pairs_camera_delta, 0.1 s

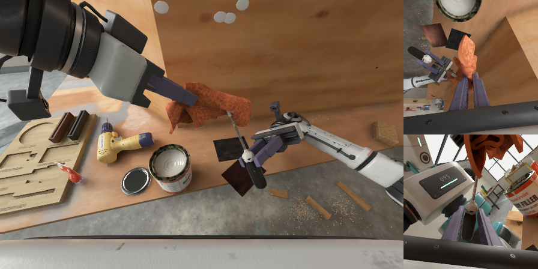R 122 64 331, -72 40 -56, -53 21 82, 32. L -30 -78 280, 53 7 84, -67 -58 47, 10. Base. Head 0 51. Camera 1365, 0 -62 -78

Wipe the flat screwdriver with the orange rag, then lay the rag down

R: position x=+0 y=+0 z=+0 rotation rx=-0.4 ry=+0.1 rz=+0.3 grip=-32 | L: position x=-42 y=-18 z=-8 rotation rx=-0.1 ry=-0.3 rz=+0.2 grip=-5 | base forward=+0 left=+0 turn_left=+0.0
